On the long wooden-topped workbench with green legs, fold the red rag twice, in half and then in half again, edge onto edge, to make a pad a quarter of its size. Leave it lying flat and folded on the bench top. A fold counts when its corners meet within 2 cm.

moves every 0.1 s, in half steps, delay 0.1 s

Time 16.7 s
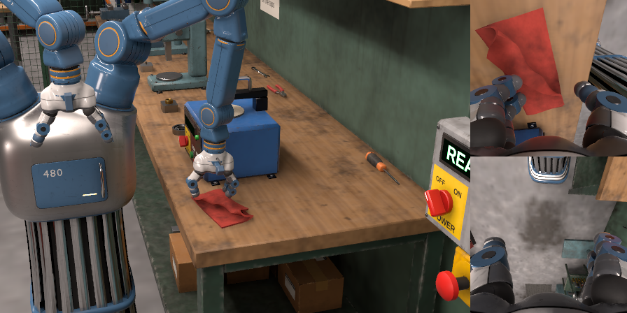C523 R414621557500600500596500527115t500428616i515570617m485570617e356533595 L483691640494600499402494482068t500546616i515456617m485455618e491559637

L516482508501562494500
L519484510501562494500
L519486512499562494500e487488489
L522488513499562496500e490492494
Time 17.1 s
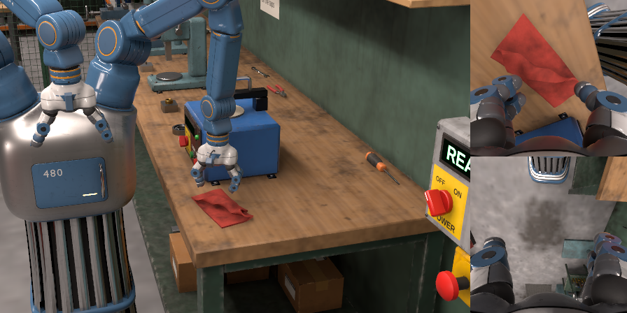C523 R414621556500600500596500527115t500428616i515570617m485570617e356533595 L487688642499600501404499530068t500546616i515456617m485455618e487556634

L524490513497562497500
L526492514497562497500
L528492516497560497500
L526496516497554497500
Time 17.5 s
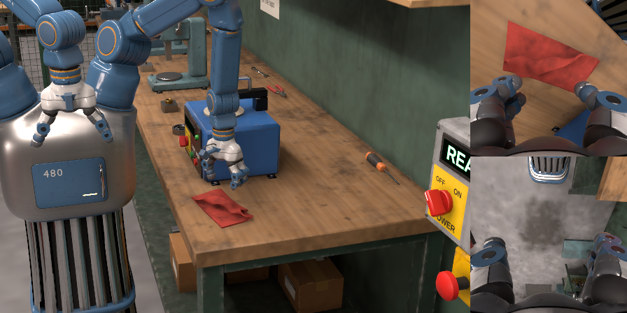C523 R414621557500600500596500527115t500428616i515570617m485570617e356533595 L492685645502600499429502570068t500546616i515456617m485455618e487554637

L522498513500544498500
L514498509500528500500
L505498503500512500500
L500500502
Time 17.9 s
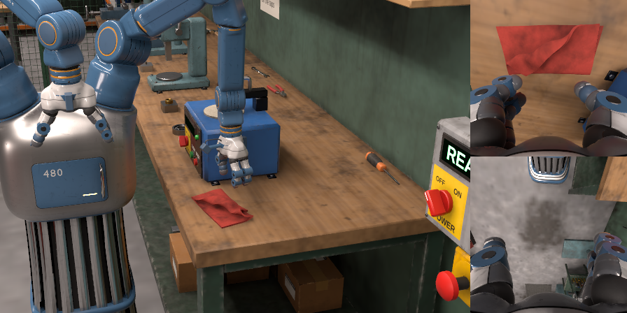C523 R414621557500600500596500527115t500428616i515570617m485570617e356533595 L496685648502600497452503587068t500546616i515456617m485455618e489554640

L500500500
hold
L497500505
L488500511502500501500
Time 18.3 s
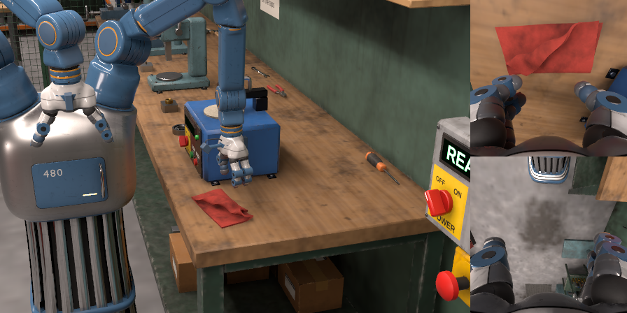C523 R414621557500600500596500527115t500428616i515570617m485570617e356533595 L496685648502600497452503588068t500546616i515456617m485455618e488554639

L480500519505500503500
L472504529509500504500
L465508535512500505500
L464512537512500507500
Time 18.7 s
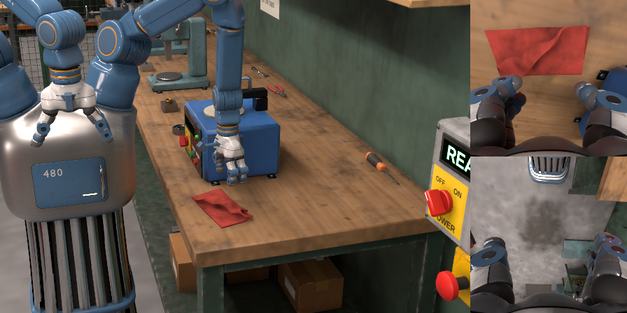C523 R414621557500600500596500527115t500428616i515570617m485570617e356533595 L490686654499600504452496588068t500546616i515456617m485455618e488556636

L467516535510500506500
L469524532510500506500
L473532525510500506500
L485542514e507560459
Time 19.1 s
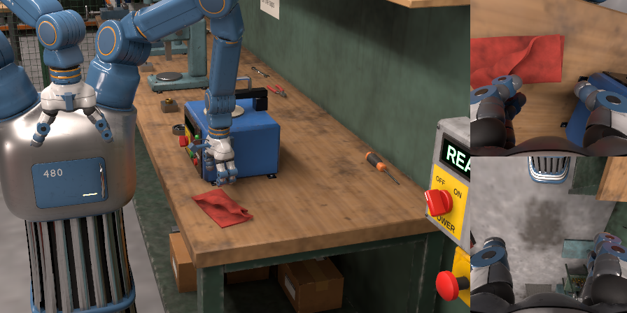C523 R414621557500600500596500527115t500428616i515570617m485570617e356533595 L484690660495599510452488587068t500546616i515456617m485455618e489564629

L496542499502500501500
L506534482
L513522470
L517510461
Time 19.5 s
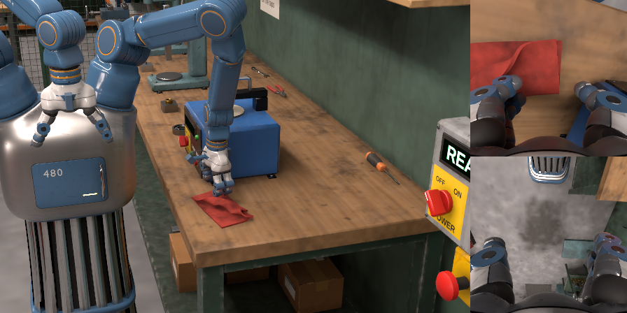C523 R414621557500600500596500527115t500428616i515570617m485570617e356533595 L484698658493599512452486587068t500546616i515456617m485455618e490572625

L516500453
L513498450
L508500449
L503500450
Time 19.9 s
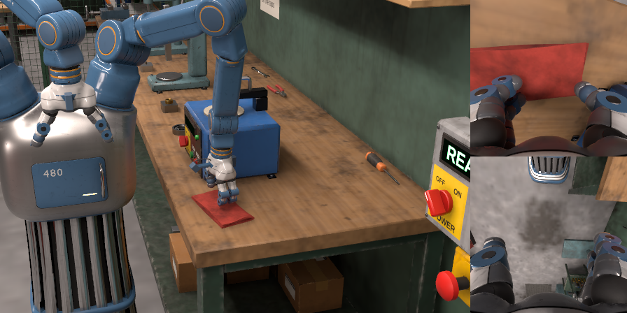C523 R414621557500600500596500527115t500428616i515570617m485570617e356533595 L487699648493599512452486587068t500546616i515456617m485455618e490569626

L495498452
L486498452
L482490459
L482476477
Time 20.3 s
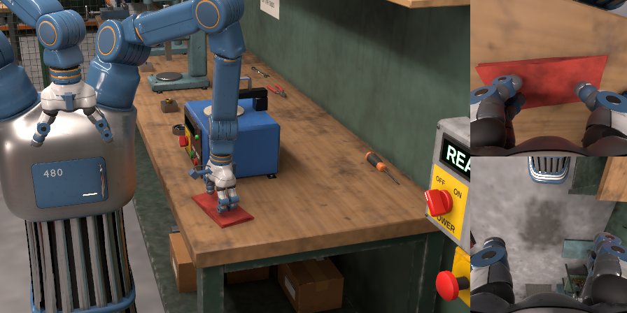C523 R414621557500600500596500527115t500428616i515570617m485570617e356533595 L486699637493599512452486587068t500546616i515456617m485455618e487567622

L486462495
L496454509495500497500
L507456521490500494500
L517464529486500491500
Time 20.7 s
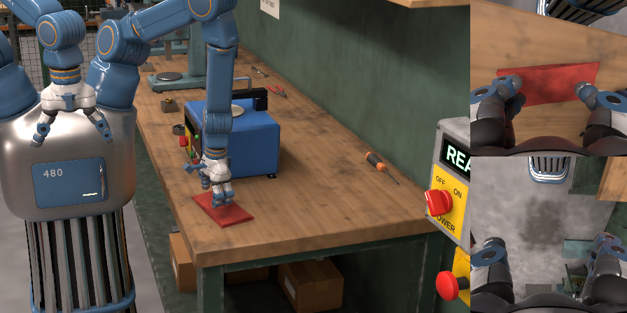C523 R414621557500600500596500527115t500428616i515570617m485570617e356533595 L484690637495599510452489587068t500546616i515456617m485455618e483558625

L521474530481500490500
L518482524484500492500
L512490518490500494500
L506496509
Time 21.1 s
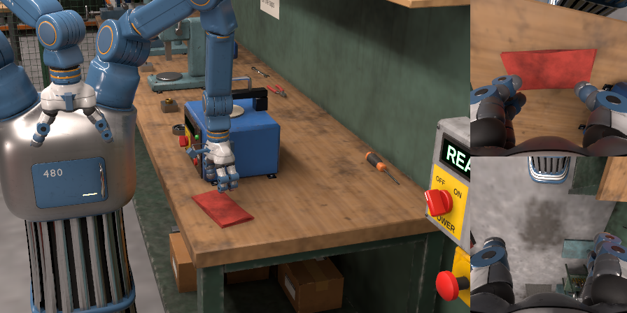C523 R414621557500600500596500527115t500428616i515570617m485570617e356533595 L488685642502600498452503588068t500546616i515456617m485455618e483555628

hold
L500500500
hold
L498504500
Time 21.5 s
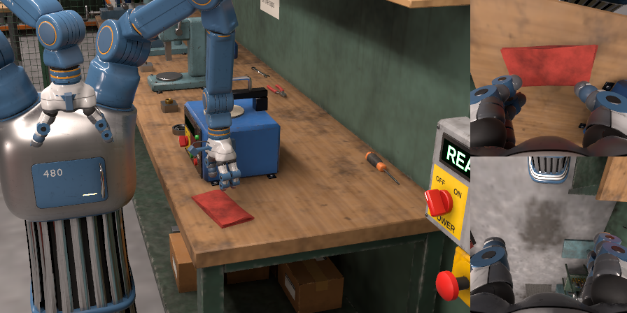C523 R414621557500600500596500527115t500428616i515570617m485570617e356533595 L488685643502600497452503588068t500546616i515456617m485455618e483555628

L498512499
L497524497500502500500e502530475
L497534497500504500500e504542466
L497540497e504548466
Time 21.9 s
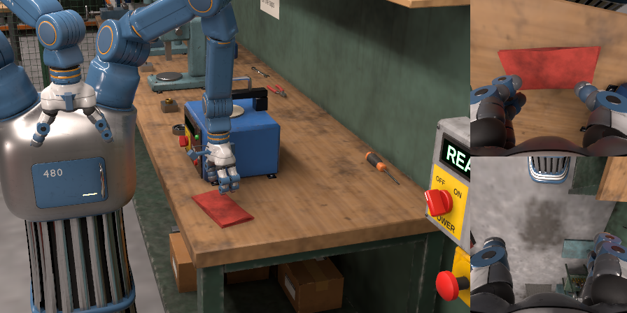C523 R414621557500600500596500527115t500428616i515570617m485570617e356533595 L488690642502600497453503588068t500546616i515456617m485455618e484561623

L497542497500502500500e505550470
L498542499e507550476
L500542500e508550480
L498538500e504546481
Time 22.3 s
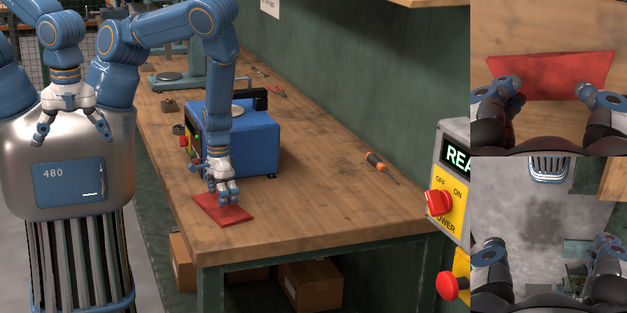C523 R414621557500600500596500527115t500428616i515570617m485570617e356533595 L487700642502600497454503589068t500546616i515456617m485455618e485572618

L498530500
L498518500
L500508500
L500506500498500500500
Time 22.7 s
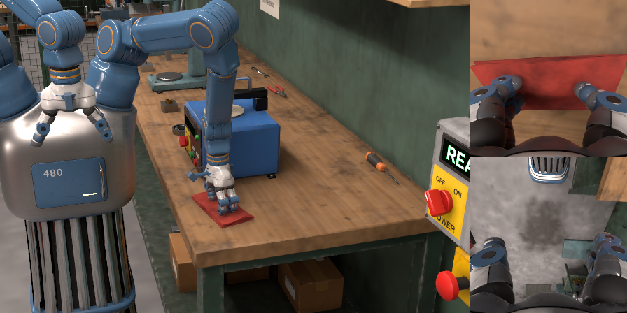C523 R414621557500600500596500527115t500428616i515570617m485570617e356533595 L487703642502600498454503589068t500546615i515456617m485455618e486577616

hold
Lt500500501m500501500
Lt500495501i500505500m500505500
hold
Lt500495500
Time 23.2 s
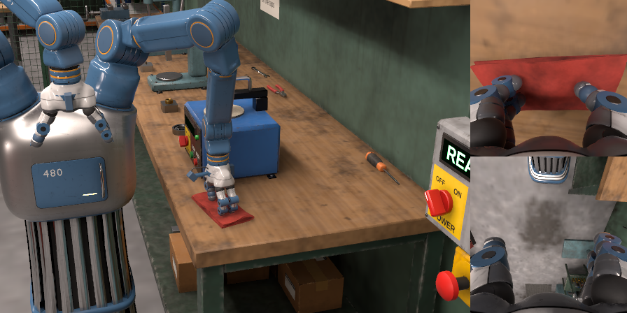C523 R414621557500600500596500527115t500428616i515570617m485570617e356533595 L487703642502600498454503589067t500545616i515456617m485456618e486576616

Lt500495500i500505500m500505500
Lt500495500i500505500m500505500
Lt500495500i500505500m500505500
Lt500495500i500505500m500505500
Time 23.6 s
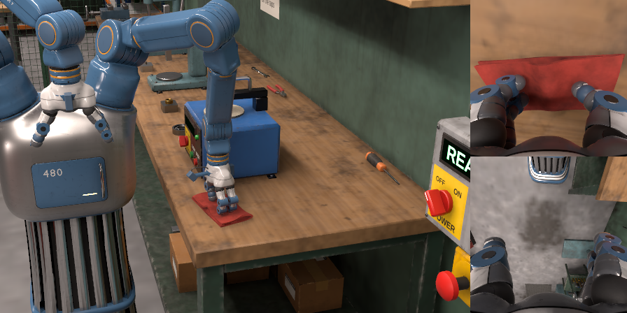C523 R414621557500600500596500527115t500428616i515570617m485570617e356533595 L487703642502600498454503589058t500542616i515461617m485461618e486576616

Lt500495500i500505500m500505500
Lt500495500i500505500m500505500
Lt500495500i500505500m500505500
Lt500495500i500505500m500505500
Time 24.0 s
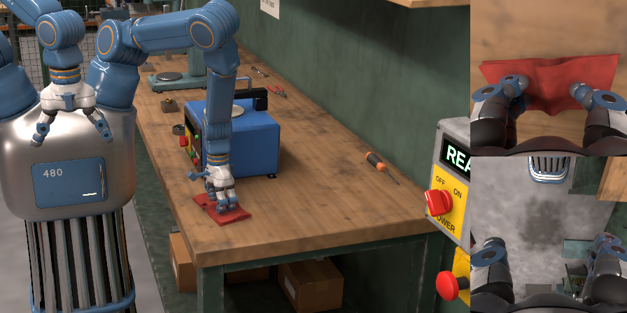C523 R414621557500600500596500527115t500428616i515570617m485570617e356533595 L487703642502600498454503589051t500539616i515466617m485465618e486576616

Lt500495500i500505500m500505500
Li500505500m500505500
Lt500495500i500505500m500505500
Li500505500m500505500
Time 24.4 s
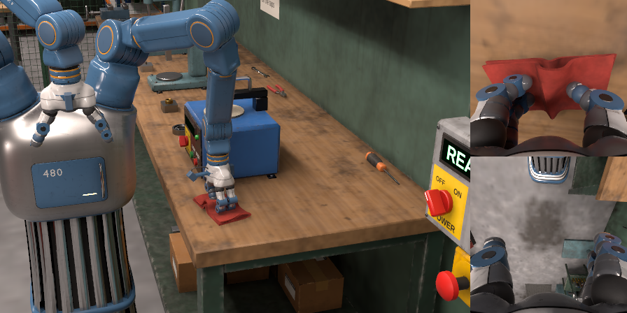C523 R414621557500600500596500527115t500428616i515570617m485570617e356533595 L487703642502600498454503589042t500535616i515471617m485470618e486576616

Lt500496500i500505500m500505500
Lt500496500i500505500m500505500
Lt500496500i500505500m500505500
Lt500496500i500505500m500505500
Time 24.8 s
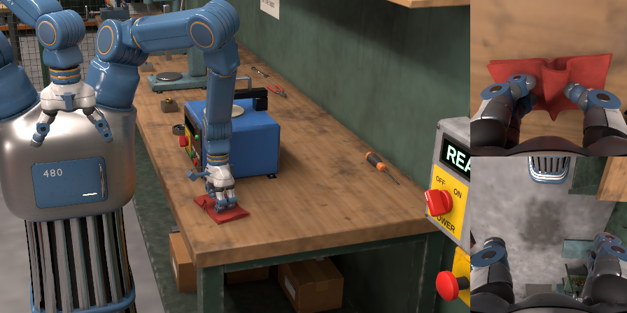C523 R414621557500600500596500527115t500428616i515570617m485570617e356533595 L487703642502600497454503589033t500531615i515475617m485475618e486577616

Lt500496501i500505500m500506500
Li500505500m500506500
Lt500496501i500505500m500506500
Lt500495500i500505500m500506499
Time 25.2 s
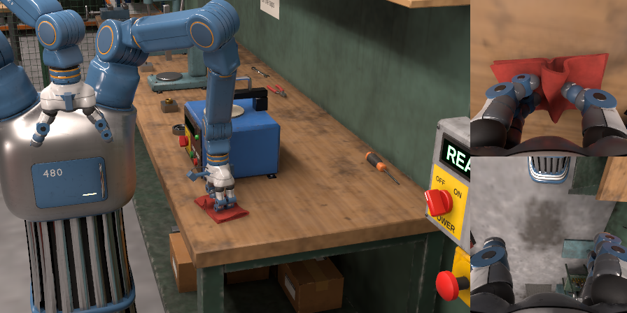C523 R414621557500600500596500527115t500428616i515570617m485570617e356533595 L487703642502600497454503589025t500528616i515480617m485480618e486576616

Lt500499500i500505500m500507499
Lt500501500i500505500m500507499
Li500506501m500507501
Li500507502m500508502
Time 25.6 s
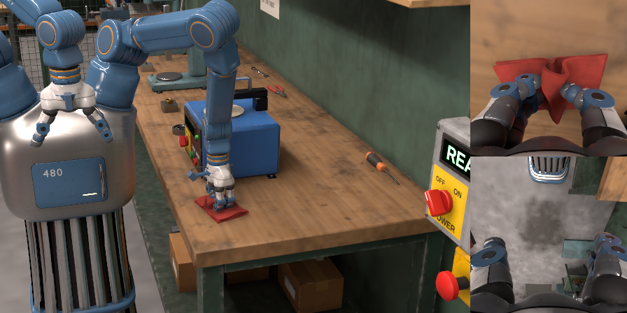C523 R414621557500600500596500527115t500428616i515570617m485570617e356533595 L487703642502600497454503589021t500527616i515484618m485484619e486576616

Li500508501m500509501
Li500508500m500508499
Lm500506498
Li500501500
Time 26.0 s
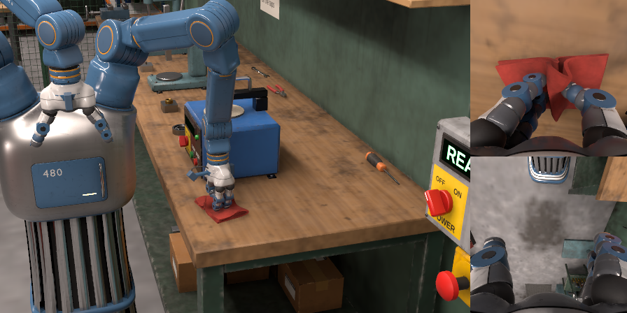C523 R414621557500600500596500527115t500428616i515570617m485570617e356533595 L487703641502600496454504589016t500529616i515490620m485490620e486576616

Lt500495498i500503498
Lt500491496i500507496m500507496
Lt500487494i500510494m500510494
Lt500488495m500510495
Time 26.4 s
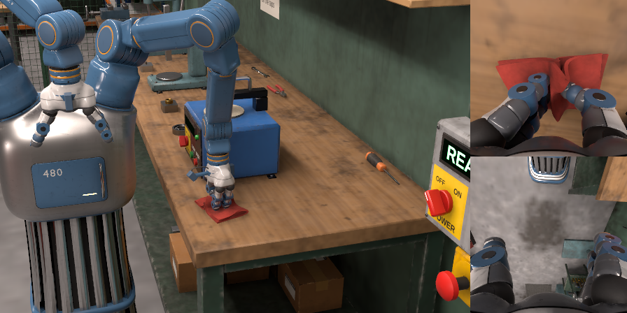C523 R414621557500600500596500527115t500428616i515570617m485570617e356533595 L487703642502600497454504589010t500526615i516495618m486493619e486576616

hold
Lt500489496m499510495
Li499506497
Li499507496m499509495
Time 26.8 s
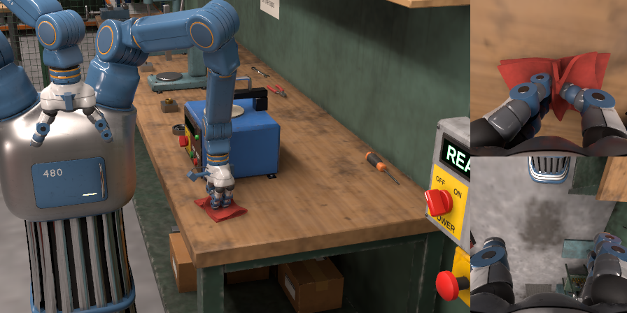C523 R414621557500600500596500527115t500428616i515570617m485570617e356533595 L487703642502600497454504589008t500525615i516496618m486494619e486577616

Lt500488496m499509495
L499498502
L500484502i499509495m499510494
L500462500t500488495
L500438500i499510494
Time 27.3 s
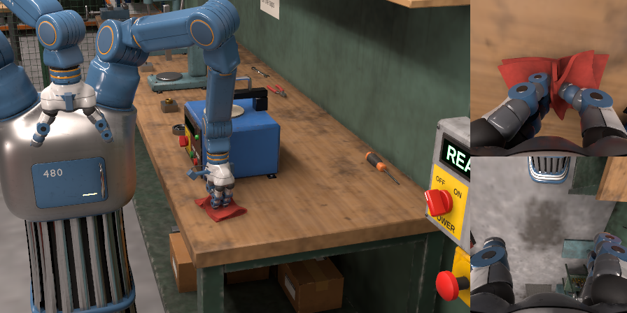C523 R414621557500600500596500527115t500428616i515570617m485570617e356533595 L487701642502600497454503589007t500524615i517494619m485494619e485572618

L508432506500490498500
L523440517498470499500
L535454525495454497500m499512493
L541466527495446495500
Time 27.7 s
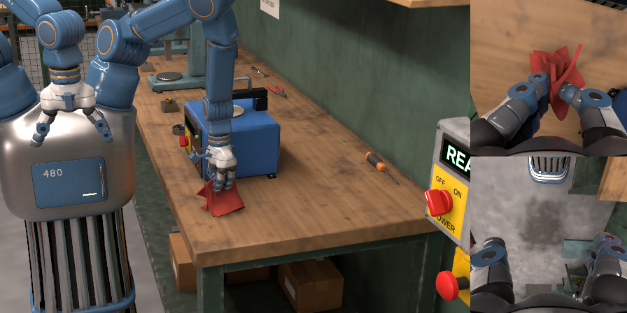C523 R414621556500600500596500527115t500428616i515570617m485570617e356533595 L491687644504600496441505581007t500523615i518494618m486492619e486556631

L539478526495444495500
L536486522494444493500
L534492523494442491500
L529496520493444487500
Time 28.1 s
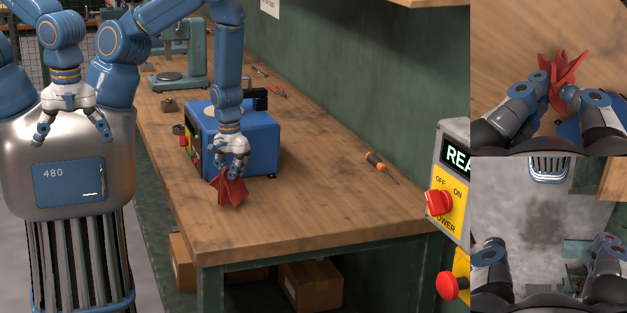C523 R414621557500600500596500527115t500428616i515570617m485570617e356533595 L499683649511599495414512549006t500522615i519495618m487493619e488553641

L527500518494446485500e497510480
L525500517496446482500
L522500515497446480500
L522500515501446479500
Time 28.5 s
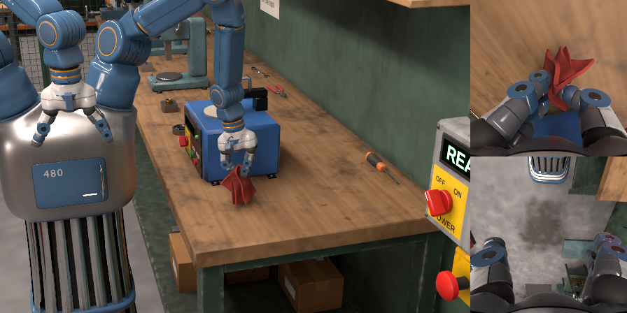C523 R414621557500600500596500527115t500428616i515570617m485570617e356533595 L505683653524597498403524509004t500521615i520496618m485494619e487555636

L520500514503448477500
L517502512504448474500
L515502511508448473500
L512502507512450472500
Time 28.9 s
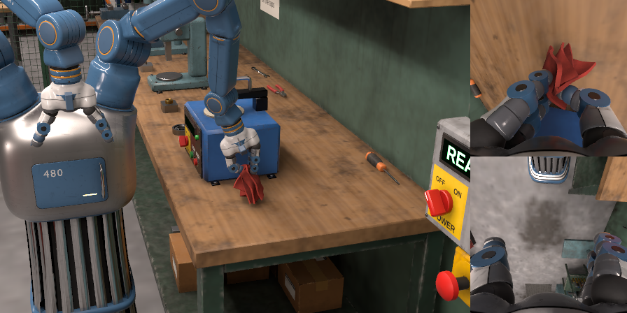C523 R414621557500600500596500527115t500428616i515570617m485570617e356533595 L510683657540590516416543468002t500521614i521497617m485495618e483561623

L509502504511456477500
L505502503510466483500
L503500503507480488500
L500500502505492495500
